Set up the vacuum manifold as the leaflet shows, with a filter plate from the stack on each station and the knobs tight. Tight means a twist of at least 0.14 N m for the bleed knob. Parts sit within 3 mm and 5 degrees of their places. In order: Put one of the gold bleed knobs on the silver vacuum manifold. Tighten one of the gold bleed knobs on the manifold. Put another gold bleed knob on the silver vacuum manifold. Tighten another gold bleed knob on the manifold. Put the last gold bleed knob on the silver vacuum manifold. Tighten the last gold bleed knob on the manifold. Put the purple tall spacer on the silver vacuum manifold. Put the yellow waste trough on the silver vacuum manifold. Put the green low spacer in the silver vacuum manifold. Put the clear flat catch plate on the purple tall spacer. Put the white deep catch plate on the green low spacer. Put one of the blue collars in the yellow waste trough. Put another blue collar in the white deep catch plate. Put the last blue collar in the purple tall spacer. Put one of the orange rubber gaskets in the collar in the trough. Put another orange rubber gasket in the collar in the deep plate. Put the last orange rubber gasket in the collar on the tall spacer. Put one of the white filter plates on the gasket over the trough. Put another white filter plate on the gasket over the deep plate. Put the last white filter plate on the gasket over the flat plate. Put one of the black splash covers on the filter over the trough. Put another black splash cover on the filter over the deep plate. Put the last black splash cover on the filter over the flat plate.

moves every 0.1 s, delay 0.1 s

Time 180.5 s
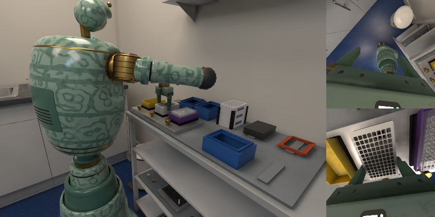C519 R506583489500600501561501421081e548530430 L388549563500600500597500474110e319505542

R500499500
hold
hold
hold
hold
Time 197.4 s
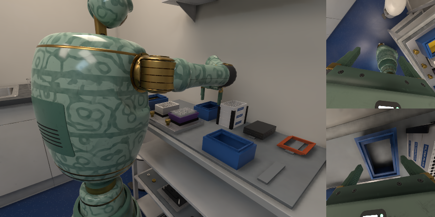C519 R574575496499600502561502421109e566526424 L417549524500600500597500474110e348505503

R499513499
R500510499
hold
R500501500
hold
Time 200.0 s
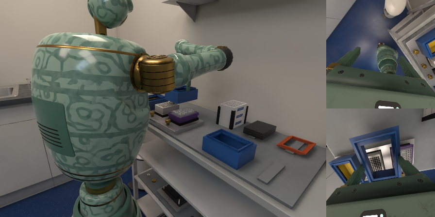C519 R527555493500600501561501421095e562510429 L417549524500600500597500474110e348505503

R453505499
R469511499
R485514500
R495510500
R499503499500501500500
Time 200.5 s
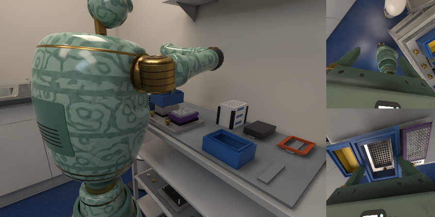C519 R510561493499600500561501421095e555511436 L417549524500600500597500474110e348505503

hold
hold
hold
R500501499500499500500
R499503499
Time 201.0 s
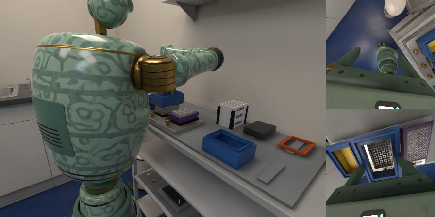C519 R510561493500600500561501420095e555511436 L417549524500600500597500474110e348505503

R499504499
R500504499
R500504500
R500504500
R499504499
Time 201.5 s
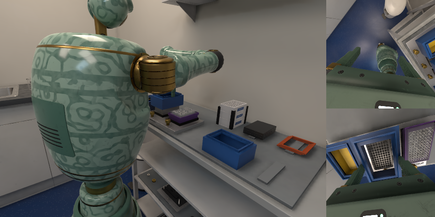C519 R510564493499600500561501421095e555513436 L417549524500600500597500474110e348506503

R500504499
R500504499
R500504499
R500504499
R499504500
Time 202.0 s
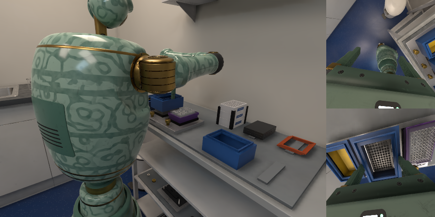C519 R510567492500600500561501421095e556515436 L417549524500600500597500474110e348506503

R499504500
R500504499
R500504499
R500504499
R500504500
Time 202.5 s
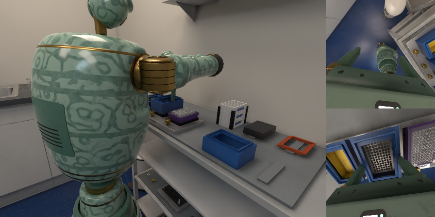C519 R510570492499600500561501421095e556517436 L417549524500600500597500474110e348506503

R500504500
R499504499
R499504499
R500503499e500508500
R500504500e500508500
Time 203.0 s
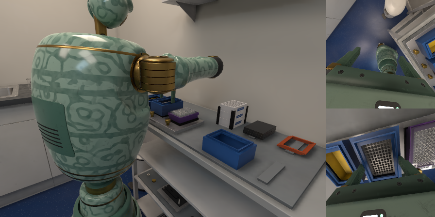C519 R510573492500600500561501421095e556519437 L417549524500600500597500474110e348505503

R500504500
R499504499
R499504499
R500504499
hold
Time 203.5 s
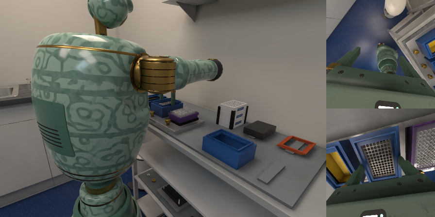C519 R510576493500600501561501421095e556522437 L417549524500600500597500474110e348506503

hold
hold
R499500499500500500514
hold
R500500500
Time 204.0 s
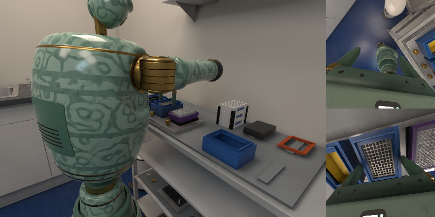C519 R510576492499600501561501421109e556523436 L417549524500600500597500474110e348506503

hold
hold
hold
R500489498
R502479495500499500500
R510477484500493500500
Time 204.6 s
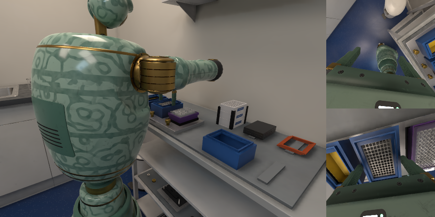C519 R510575492499600500561501421109e556521436 L417549524500600500597500474110e348506503

R517480471500486500500
R523488461500482500500
R527496456500480500500
R528500453499479500500e525510454
R529500452499478500500e522511450
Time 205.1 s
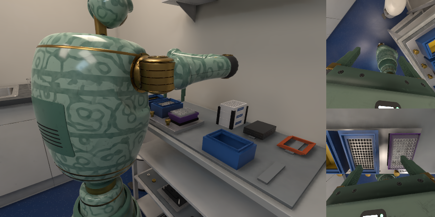C519 R521567477499600502579502439109e568518422 L417549524500600500597500474110e348506503

R528500452499479500500e517509450
R528500451499479500500
R528501452499479500500
R528500453499478499500
R528500453499477499500
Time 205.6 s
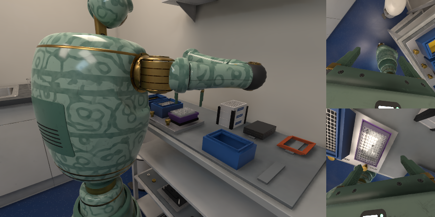C519 R537567452499600502597502475109e578523392 L417549524500600500597500474110e348506503

R528500452499475500500
R527500451499472500500
R526500451499471499500
R525500450499476499500
R523500449499482499500
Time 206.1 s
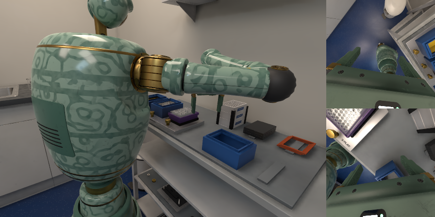C519 R553567427499600502597500525109e576522358 L417549524500600500597500474110e348506503

R521500448499485500500
R519501449499486500500
R514507453499486499500
R509513461499486499500e468495468
R505518477499491500500e482501482
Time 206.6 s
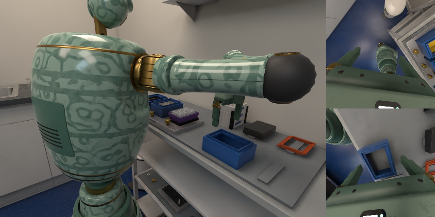C519 R565568400500600502585499553109e558512328 L417549524500600500597500474110e348506503

R502519491e495503495
R501512498
hold
hold
hold
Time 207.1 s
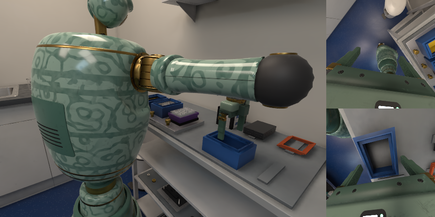C519 R566575394499600501580500559109e554513323 L417549524500600500597500474110e348505503

R498507499
R497514499
R498514499
R499510499
R500505499
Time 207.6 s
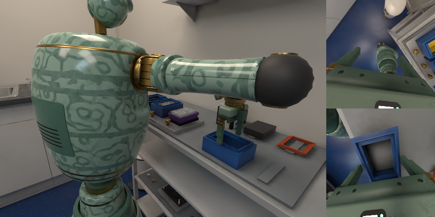C519 R566581394499600501581500559109e554513324 L417549524500600500597500474110e348505503

R500501500
hold
R499500500501500500472
hold
hold
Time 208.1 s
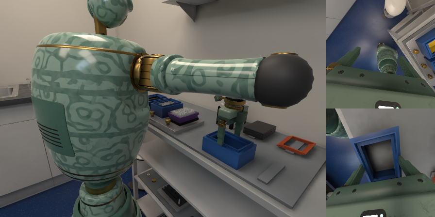C519 R566581394499600502581499559094e554514323 L417549524500600500597500474110e348505503

hold
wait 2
R500490500
R501478500
R500464500
R500453501e498496499
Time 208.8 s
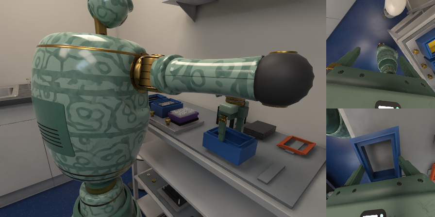C519 R566575394499600502581499559095e553513323 L417549524500600500597500474110e348505503

R500448503e502496502
R499449508500502500500
R494464525500511500500
R489483543500520500500
R485495552500520501500
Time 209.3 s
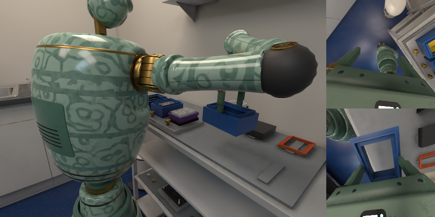C519 R564552401500600501587499550095e557509327 L417549524500600500597500474110e348505503

R481498553501519501500
R479499550501528501500e535530564
R478499549501537501500e525515565
R477498550500540500500e519501562
R475498550500538500500
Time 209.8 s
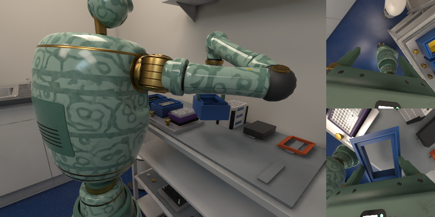C519 R552552428500600501600500498095e577522361 L417549524500600500597500474110e348505503

R475498550500536500500
R475499549501534500500
R475499548501532500500
R475501548501532501500
R479509540501526501500e491501542
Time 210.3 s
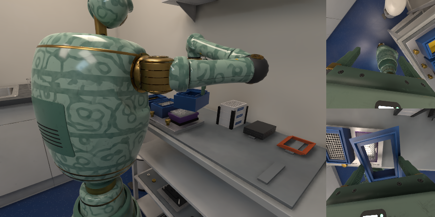C519 R538551454500600500578499437095e578516395 L417549524499600500597500474110e348505503

R485518529501518500500
R492521515501510501500
R497519504
R500511500
R501503499
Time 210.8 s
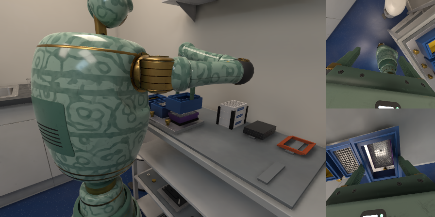C519 R532560465500600500561501421095e574520409 L417549524500600500597500474110e348505503

hold
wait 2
R499501499
R499503498500500499500
R499504498
R499504499
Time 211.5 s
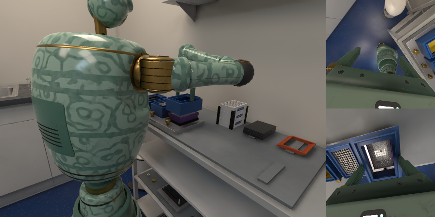C519 R532562465500600500561500421095e574522408 L417549524500600500597500474110e348505503

R500504499
R500505499
R500504499
R499504499
R499504500
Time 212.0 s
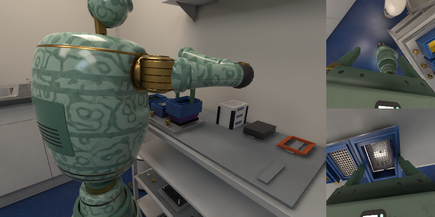C519 R532565465500600500561500421095e574524408 L417549524500600500597500474110e348505503

R500504500
R500504499
R500505499
R499504500
R499504500
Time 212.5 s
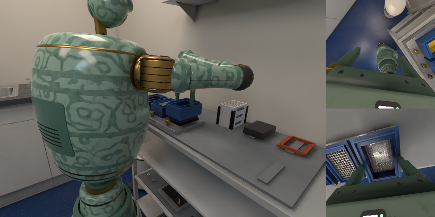C519 R532568465500600500561500421095e574526408 L417549524500600500597500474110e348505503

R500504499
R500504499
R500504500e499507501
R500504500
R499505499
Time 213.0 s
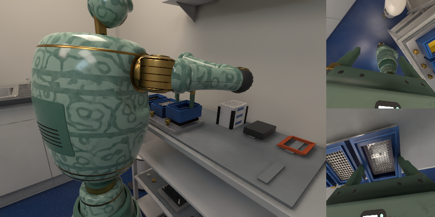C519 R532571465500600500561500421095e574528408 L417549524500600500597500474110e348505503

R499505499
R500504499
R500504500
R500504500
R500504499
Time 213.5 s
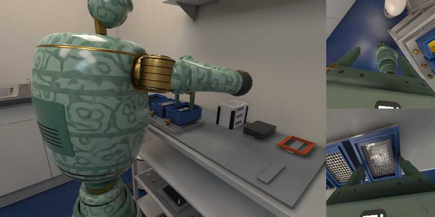C519 R532574465500600500561500421095e573531407 L417549524500600500597500474110e348505503

R500504499
R499504499
R499502499
R500499500
hold
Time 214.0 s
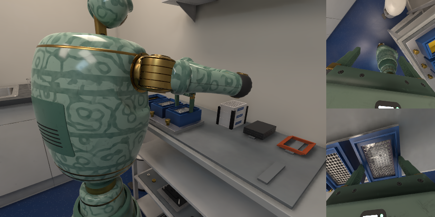C519 R532576465500600500561500421095e573532407 L417549524500600500597500474110e348505503

hold
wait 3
R500499499500500500514
hold
hold
hold
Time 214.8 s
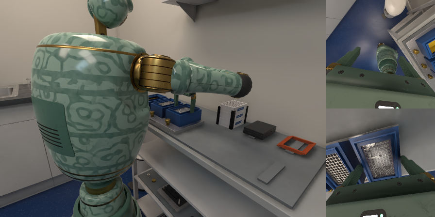C519 R532576465500600501561500421109e573532407 L417549524500600500597500474110e348505503

R499491500
R500479499
R506467496
R514463492500500500492
R528474484
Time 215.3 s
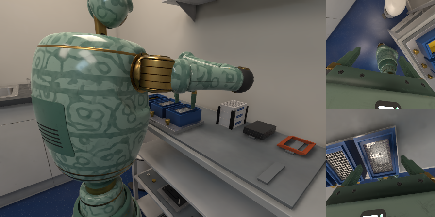C519 R533568464500600501561500421109e574526407 L417549524500600500597500474110e348505503

R542488476500500500491e508498461
R548496471e507505455
R549499470499500500494
R549500471
R547500472500500500494
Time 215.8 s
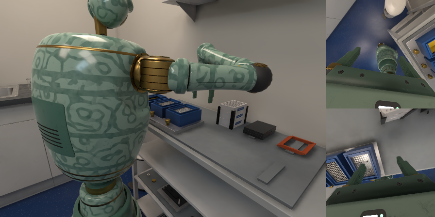C519 R555561453499600501561501421088e579523387 L417549524500600500597500474110e348506503

R548501471
R548501471499500499493
R548500471
R547500472500500499494
R548500472
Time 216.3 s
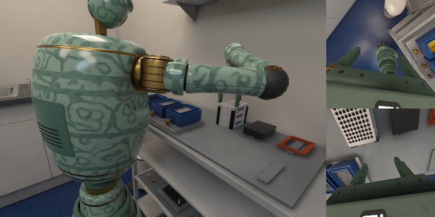C519 R582561439499600501561501421075e578523369 L417549524500600500597500474110e348506503

R547500471500500500493
R547500472
R547500472499501499494
R546500472
R547500472500500499494
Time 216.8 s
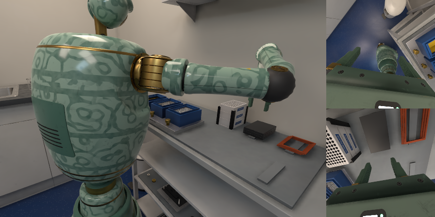C519 R609561425499600501561502421056e577522362 L417549524500600500597500474110e348506503

R547500472
R547501473499500499493
R545506474499500499500
R541514477
R527531484
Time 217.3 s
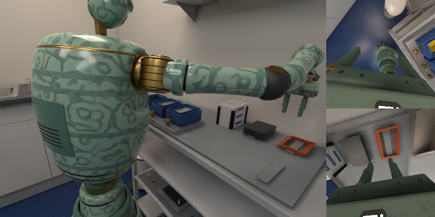C519 R635562411499600502561502421043e578523370 L417549524500600500597500474110e348506503

R511546493
R504549498
R501542500
R499530501
R499518500500500500500
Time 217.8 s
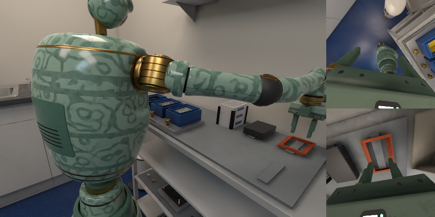C519 R643583407500600501561501421043e578530375 L417549524500600500597500474110e348506503

R500508500
hold
hold
hold
R500504499500500499500
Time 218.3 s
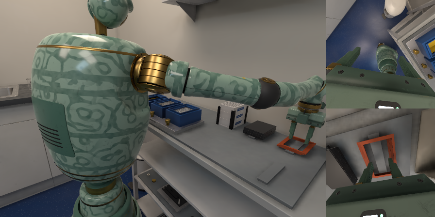C519 R643588407500600501561501421043e578532376 L417549524500600500597500474110e348506503

R501508498501500498500
R501508498
R501506499
hold
R500501500500501500517
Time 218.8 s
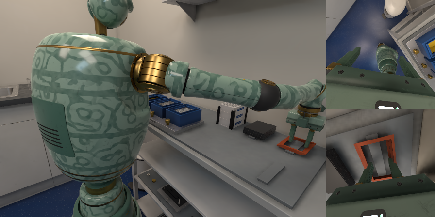C519 R644591406501600502561501421043e578533375 L417549524500600500597500474110e348506503

R499500499
R499500499500500500500
hold
hold
R499490500
R499479500
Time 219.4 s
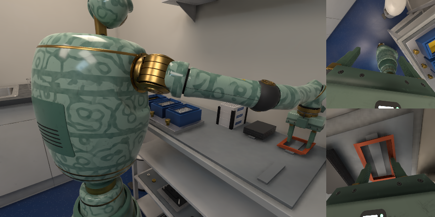C519 R644592406501600502560501420055e578534374 L417549524500600500597500474110e348506503

R500466499
R500456501
R499450502
R496448504
R485459513
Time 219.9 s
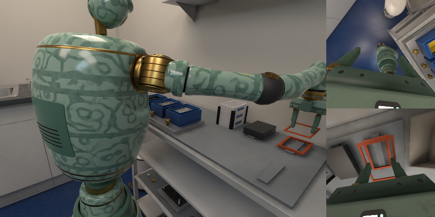C519 R643572407501600502561501420055e578527373 L417549524500600500597500474110e348506503

R472474523
R463487531
R459496533
R458501534
R458501535
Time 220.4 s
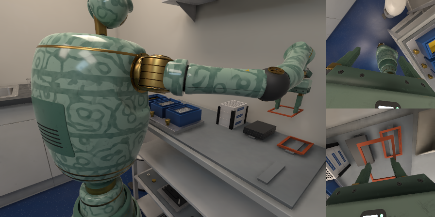C519 R627559418502600502561500421055e578524368 L417549524500600500597500474110e348506503

R457501536
R457500535
R457500535
R456500536
R456500536
